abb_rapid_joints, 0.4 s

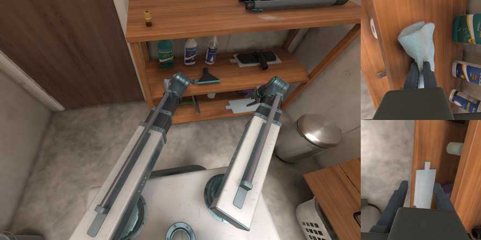R joints 40 40 40 17 -71 -133, 517 -483 512, 42 0 -91, 91 0 42, 44. L joints -29 53 67 -26 -52 129, 672 -85 559, 70 1 -71, 71 0 70, 8. Torso joints 239. Camera 30 -11 1176, 53 -8 -85, -15 -99 0
T_ROB_R: MoveAbsJ [40.5,40.1,40.1,16.8,-70.9,-133.2], vmax, fine, tool0;
T_ROB_R: g_MoveTo 44.1;
T_ROB_L: MoveAbsJ [-29.5,53.3,67.5,-26.5,-52.5,129.1], vmax, fine, tool0;
T_ROB_L: g_MoveTo 7.9;
Set_torso [239.1];

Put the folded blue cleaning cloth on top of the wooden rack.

T_ROB_L: MoveAbsJ [-30.1,51.0,65.2,-27.2,-52.5,130.0], vmax, fine, tool0;
T_ROB_L: g_MoveTo 4.9;
